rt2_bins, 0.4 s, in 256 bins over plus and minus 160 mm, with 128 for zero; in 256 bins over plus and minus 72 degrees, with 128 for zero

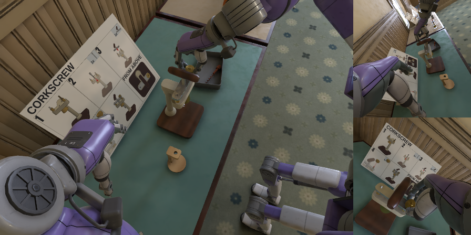R 551 -41 236, 0 0 -100, 99 11 0, 17, tips 15 30 124, 25 62 125, 5 63 125, -10 40 59. L 545 290 328, 0 0 -100, -46 89 0, 96, tips 15 12 123, 24 -105 124, 6 -106 125, -10 -40 66. Camera 375 329 702, 25 -40 -88, -88 -48 -3

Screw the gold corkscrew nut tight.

0 128 129 128 128 128 108 248 127 123 132 128 130 129 128 131 130 128 129 126 128 128 128 128 128 128 0 128 128 128 128 128 128 128 128 128 128 128 128
